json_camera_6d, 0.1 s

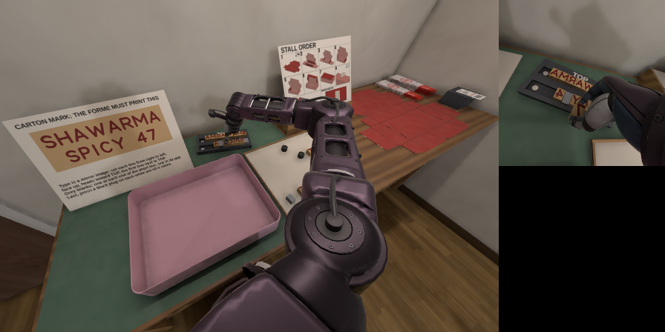R -96 -113 690, -26 76 59, -5 -62 78, 14, tips 13 19 104, 13 54 106, 6 38 53, -9 35 47, -18 35 43. Base. Head -49 49. Camera 523, 0 -66 -75
{"arm": {"position": [-0.096, -0.113, 0.690], "rotation": [-0.964, -0.175, -0.201, -0.050, -0.621, 0.782], "gripper": 0.014, "thumb": [0.013, 0.019, 0.104], "index": [0.013, 0.054, 0.106], "middle": [0.006, 0.038, 0.053], "ring": [-0.009, 0.035, 0.047], "little": [-0.018, 0.035, 0.043]}, "base": [0.000, 0.000, 0.000], "head": [-0.860, 0.849]}

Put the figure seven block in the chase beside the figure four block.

{"arm": {"position": [-0.147, -0.116, 0.710], "rotation": [-0.960, -0.111, -0.258, -0.144, -0.593, 0.792], "gripper": 0.000, "thumb": [0.014, 0.038, 0.100], "index": [0.016, 0.036, 0.099], "middle": [0.006, 0.038, 0.052], "ring": [-0.009, 0.036, 0.047], "little": [-0.018, 0.035, 0.043]}, "base": [0.000, 0.000, 0.000], "head": [-0.858, 0.849]}
